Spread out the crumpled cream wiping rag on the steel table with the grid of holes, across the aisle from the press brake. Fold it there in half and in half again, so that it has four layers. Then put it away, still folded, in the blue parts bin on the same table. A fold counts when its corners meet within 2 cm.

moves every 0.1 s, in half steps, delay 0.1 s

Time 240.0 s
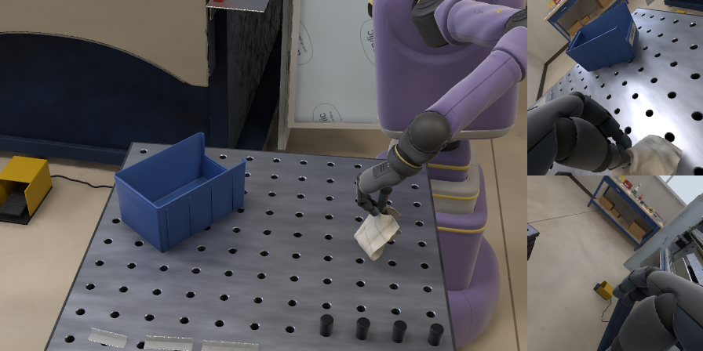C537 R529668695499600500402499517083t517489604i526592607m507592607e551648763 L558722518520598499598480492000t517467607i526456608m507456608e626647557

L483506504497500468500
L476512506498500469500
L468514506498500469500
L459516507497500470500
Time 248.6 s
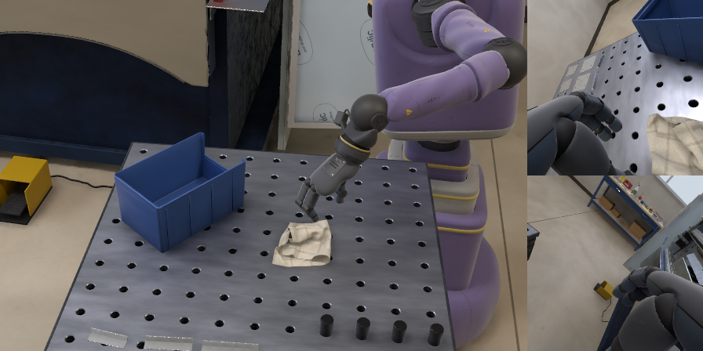C537 R529668695499600500402499517083t517489604i526592607m507592607e551648763 L533719514514599506582486556050t516492605i526427606m507427606e616659551

L491526519497464503500
L493526517496464505500
L493526517495466503500
L491526519496466502500e478514494
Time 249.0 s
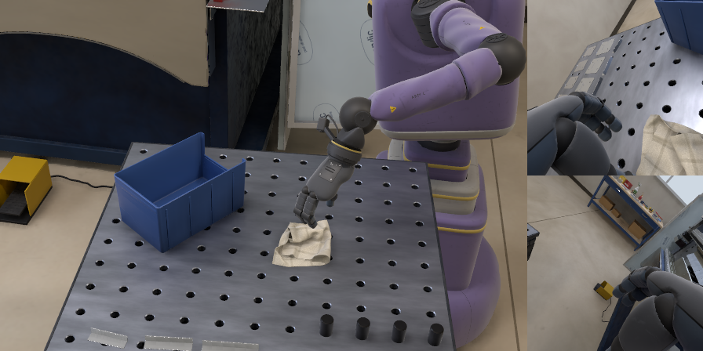C537 R529668695499600500402499517083t517489604i526592607m507592607e551648763 L531725518509599505565490576050t516493605i526427606m507427606e614657551

L493526517496464505500
L493526517496464505500
L494528519496466502500
L493528520496466502500
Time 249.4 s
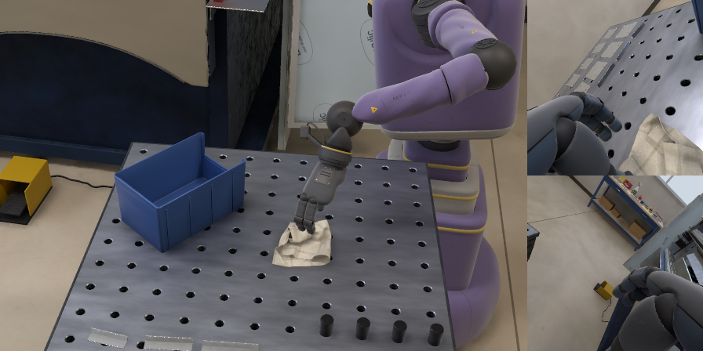C537 R529668695499600500401499517083t517489604i526592607m507592607e551648763 L528731521505600504543494590050t517493605i526427606m507427606e609660550

L491526519496466505500
L493526517496466505500
L494530516496468502500
L497536513496474502500
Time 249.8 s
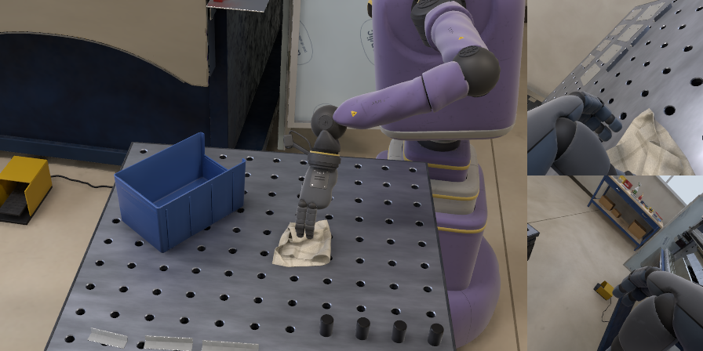C537 R529668695499600500402499517083t517489604i526592607m507592607e551648763 L526738525501600502519498598050t517493605i526427606m507427606e602664549

L498542509499484502500
L502544504
L502538501
L502528501
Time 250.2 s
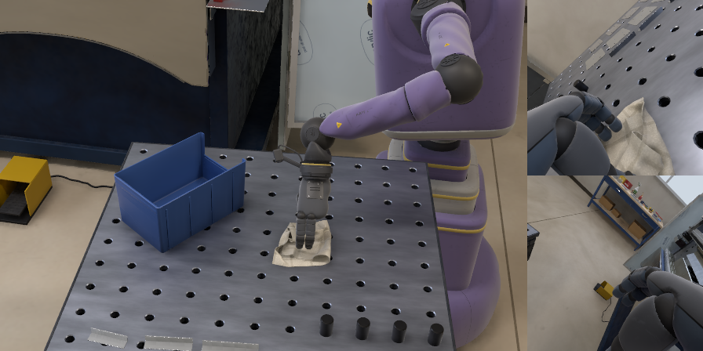C537 R529668695499600500402499517083t517489604i526592607m507592607e551648763 L525748527500600501506499600050t517493605i526427606m507427606e595668549

L502514501
hold
hold
hold
